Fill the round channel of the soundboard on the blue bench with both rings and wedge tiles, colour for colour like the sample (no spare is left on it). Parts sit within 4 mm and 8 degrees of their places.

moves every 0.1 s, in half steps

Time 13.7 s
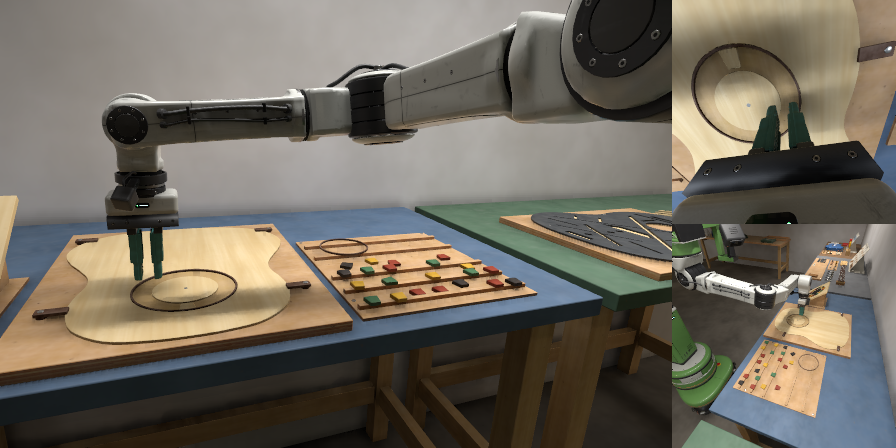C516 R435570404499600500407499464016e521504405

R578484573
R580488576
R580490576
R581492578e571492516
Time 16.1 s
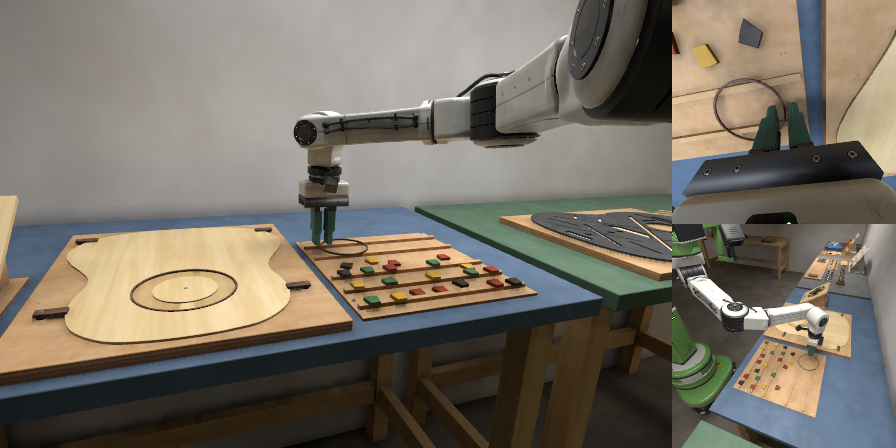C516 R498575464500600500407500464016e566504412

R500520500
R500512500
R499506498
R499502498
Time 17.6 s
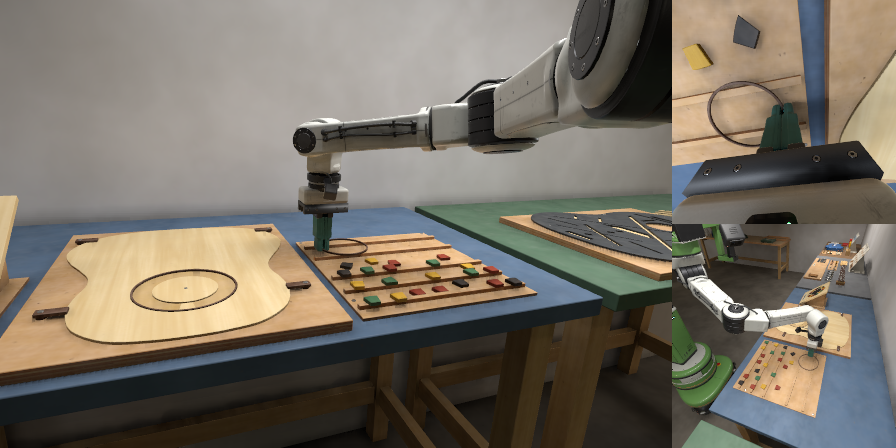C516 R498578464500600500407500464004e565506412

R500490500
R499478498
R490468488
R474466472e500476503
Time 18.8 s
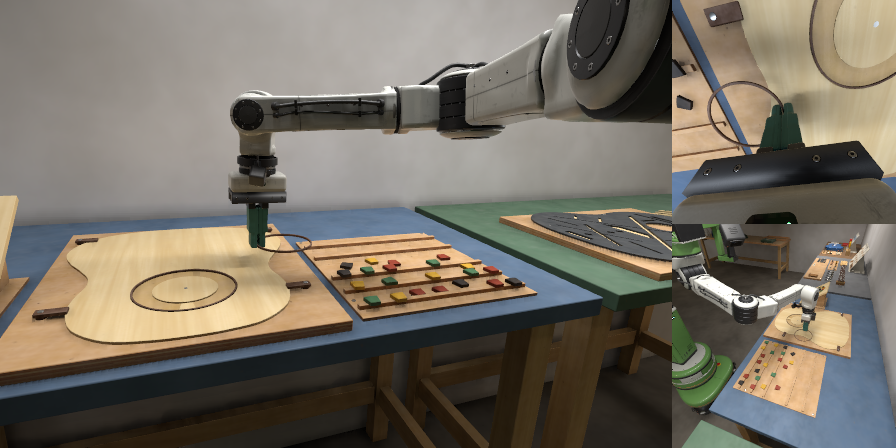C516 R467567432498600499407498464004e553502412

R426498424e446502495
R428502427498500501500e444504492
R430504426497500503500e443504491
R430504426
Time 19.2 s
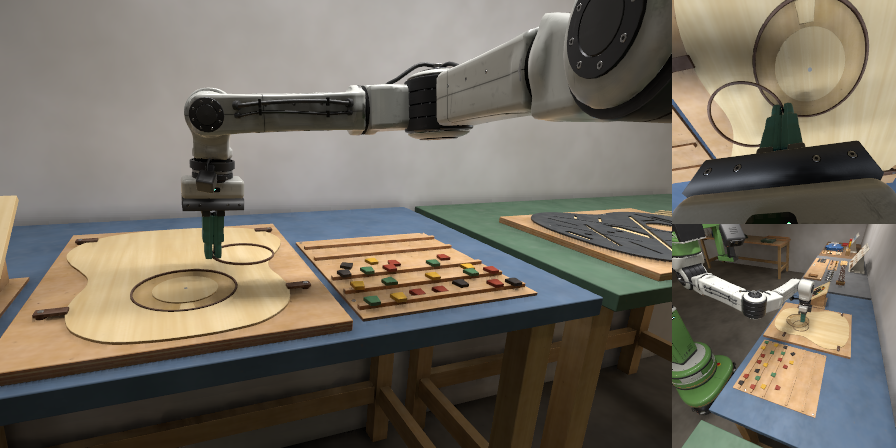C516 R452568416497600499407496464004e541502411

R431508430
R431510437500500503500
R442512447
R457512458e459506485
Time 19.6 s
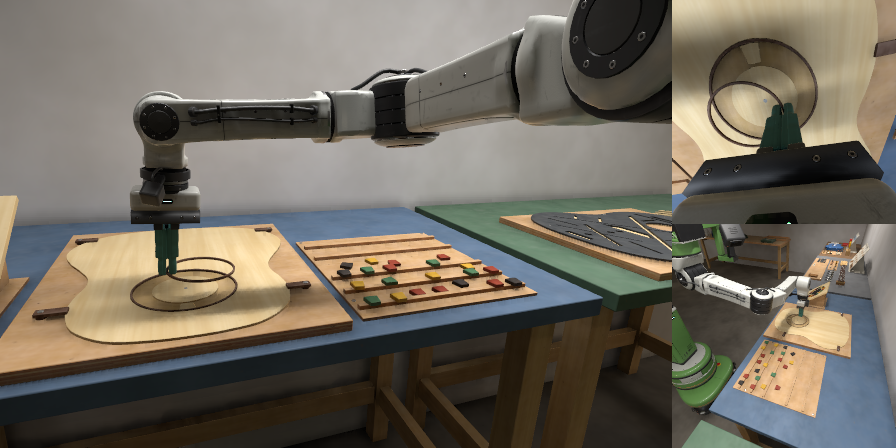C516 R440570405496600498407495464004e528505407

R473512471e473506489
R485512482500500503500e488506495
R492508491
R496504495
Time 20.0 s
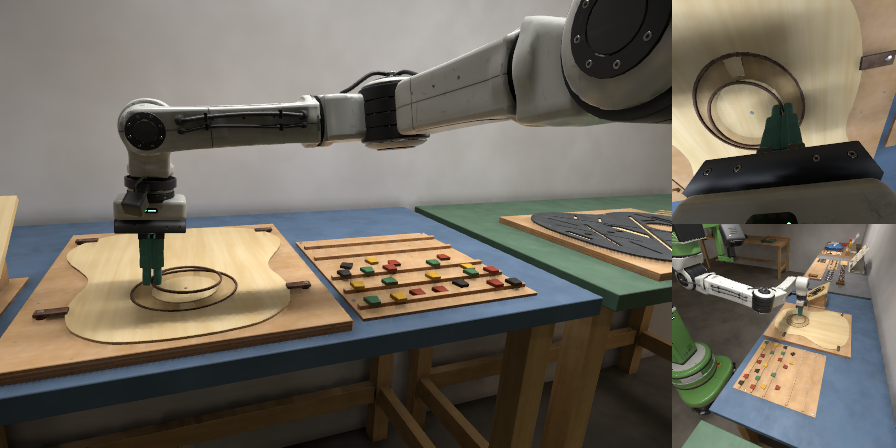C516 R435572400494600498407494464004e524506406

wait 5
R501498502
hold
hold
R500498500
hold
R500500500
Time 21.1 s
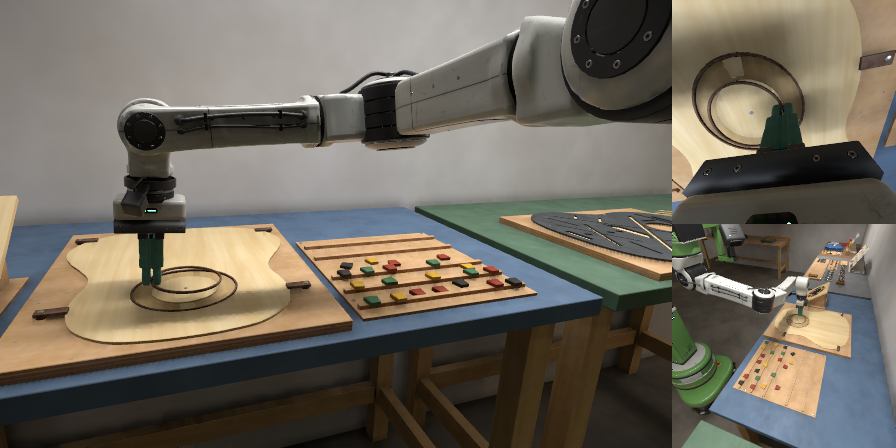C516 R435572400494600498407494464004e524506406

R502508499
R504514499
R504514499
R502510499
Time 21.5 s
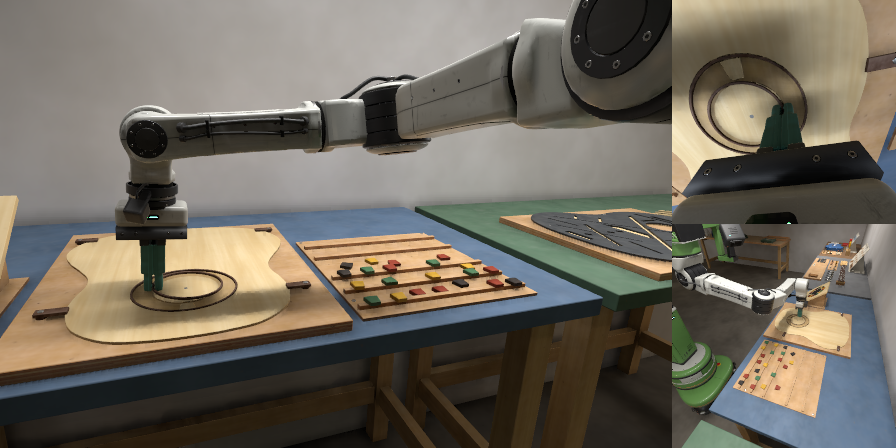C516 R436575400494600498407494464004e525508405

R497506497
R495502497
R493500498
R494500500500500497500
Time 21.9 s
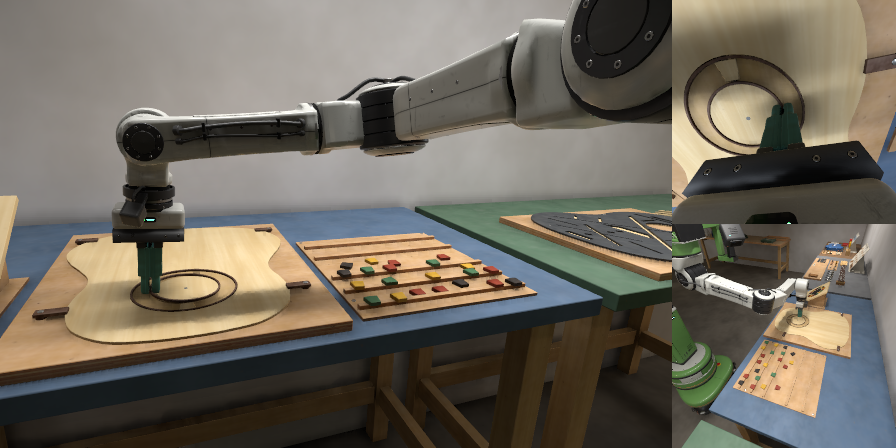C516 R435576400495600498407494464004e524508405

R497502500502500496500
R499502498502500496500
R500502500502500496500
R500500500502500496500
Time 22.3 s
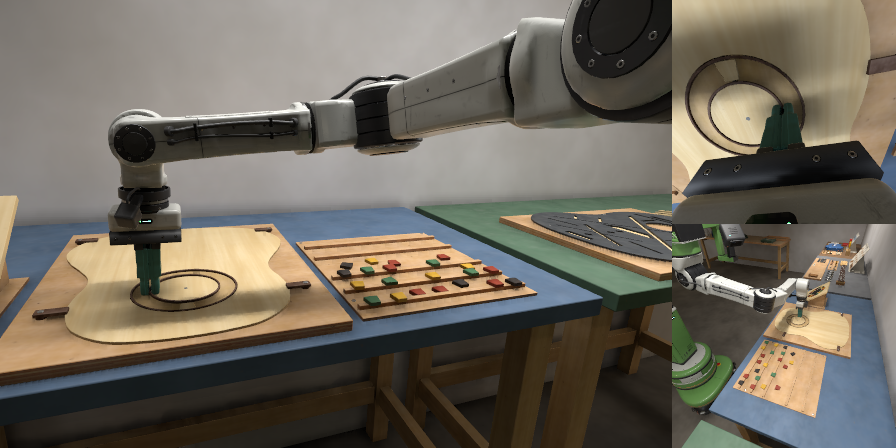C516 R435576400498600499407498464004e521508404

hold
hold
R500500500500500500514
R500498500500500500512
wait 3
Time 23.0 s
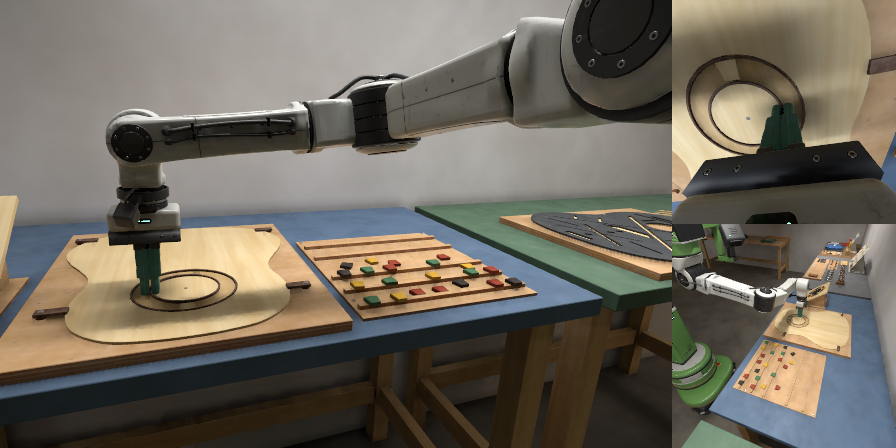C516 R435576400499600500407499464008e521508404

hold
hold
hold
R501490502500500500518
R505480503
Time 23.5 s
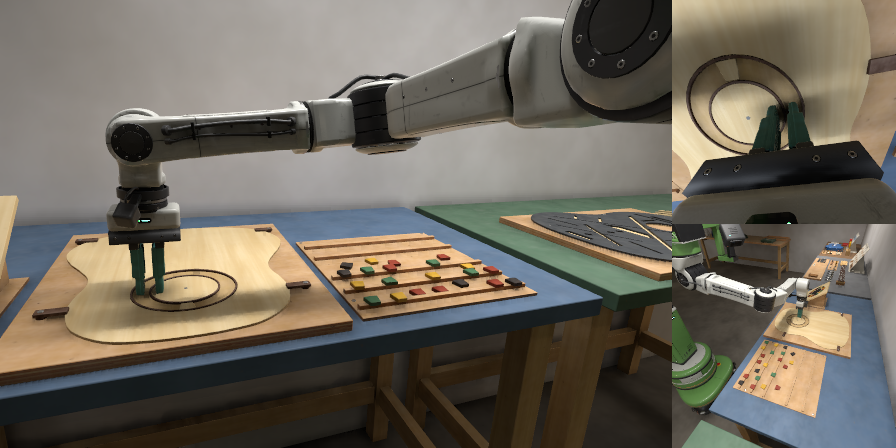C516 R435575400499600500407499464016e521507404

R525474505
R546474508500502500500e544482521
R571478516500504500500e570484527
R591482520500504500500e589492527
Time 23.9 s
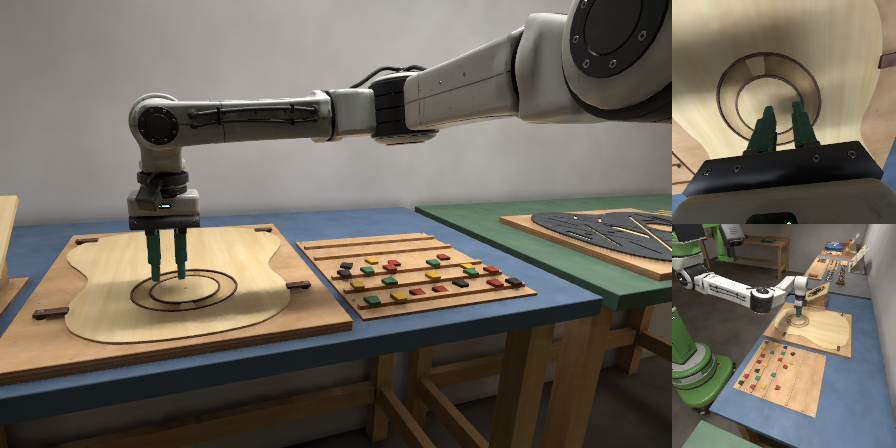C516 R441571401499600500406499465025e530504408

R609484523499504498500e606492526
R620486524499504498500e616492520
R624490523e622496512
R623492522499504498500e623494503
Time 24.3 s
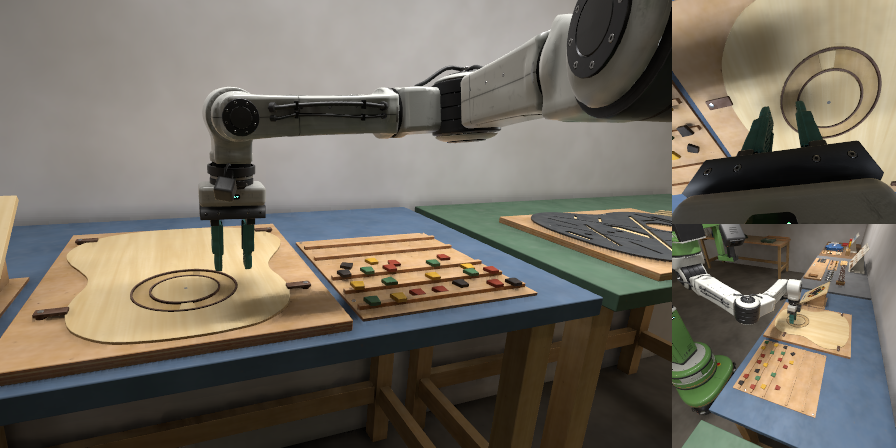C516 R468567407499600500405499468034e555503412

R624496523e624492495
R627494526499504498500e626492485
R627494526e624490476
R626496525502504499500e619492467
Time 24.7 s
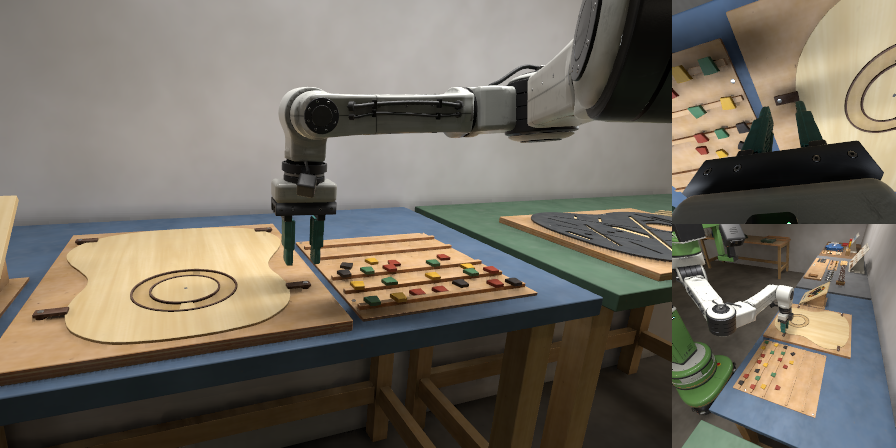C516 R495566413499600500405499470034e582501410

R626498525e617492459
R624500529499504498500e613490451
R624502529499504498500e605492445
R624504526e600490439
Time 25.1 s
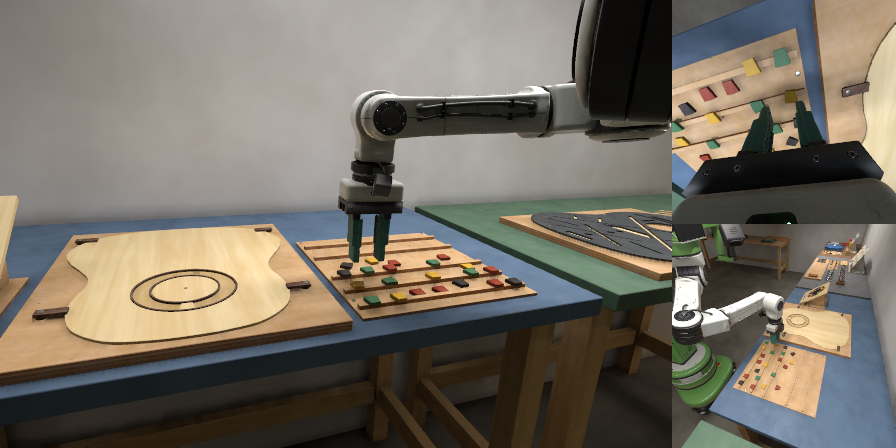C516 R522566419499600500404499473034e606500399

R626508525499504498500e594490434
R623512525e584494432
R613514522502504499500e571496435
R601516520502504499500
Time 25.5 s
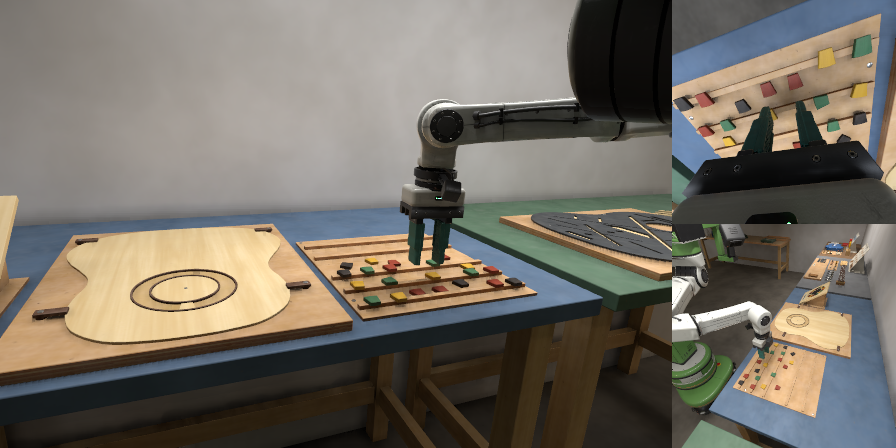C516 R548569424500600500403500475034e624498385

R580514514
R560512509499504498500
R538512507
R522512508500504500500
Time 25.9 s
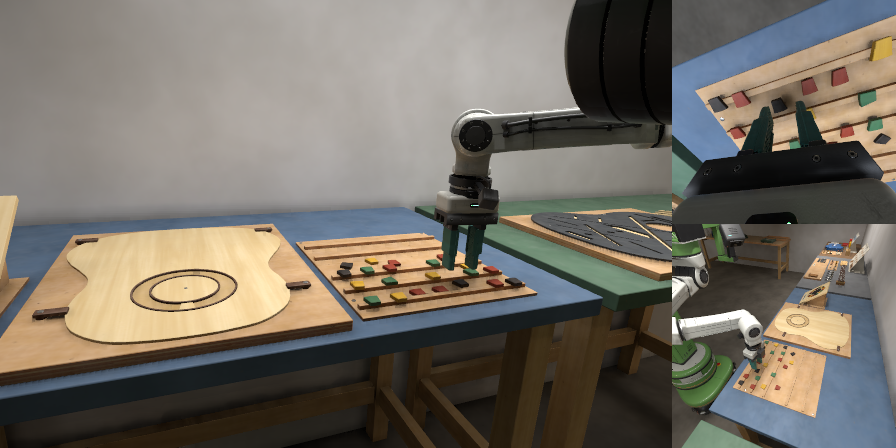C516 R562572426500600500403500478034e631499377

R510508505
hold
R500500500
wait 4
R499500498
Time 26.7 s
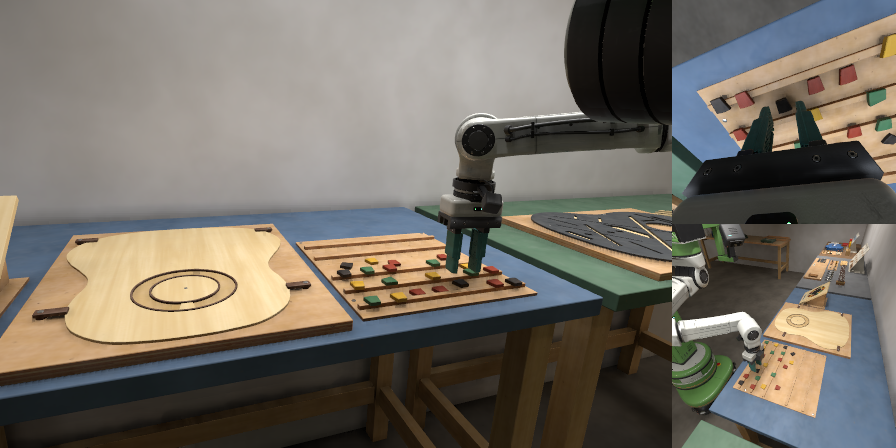C516 R563573427500600500402500479034e631500377

hold
hold
hold
R498512501500494500500
R497524503500490500500
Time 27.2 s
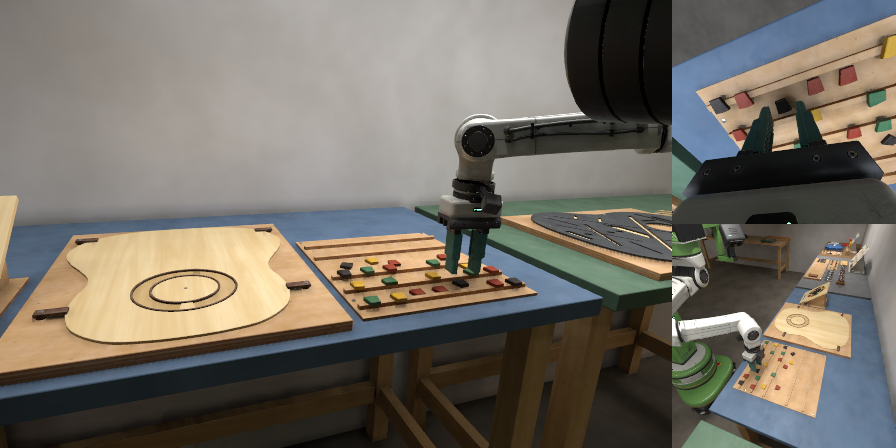C516 R563574427500600500403500477034e631501377

R498526501
R500522500
R502514499
R502508499
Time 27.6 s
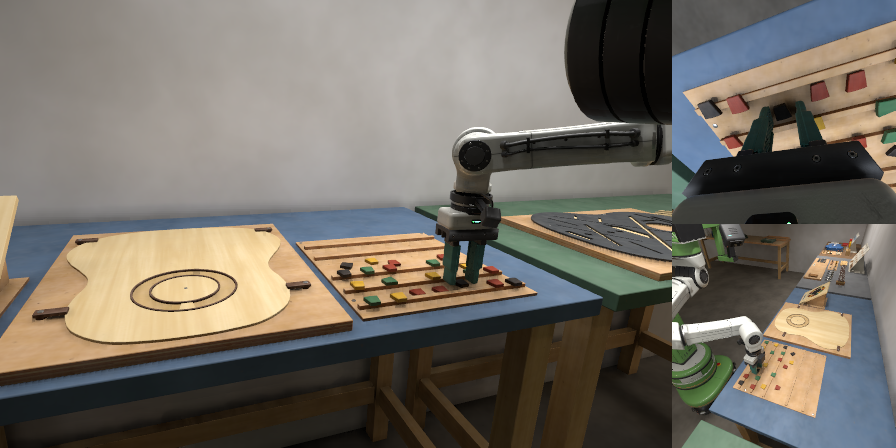C516 R562579427500600500403500474034e631504377

hold
hold
R500500500502498499478
hold
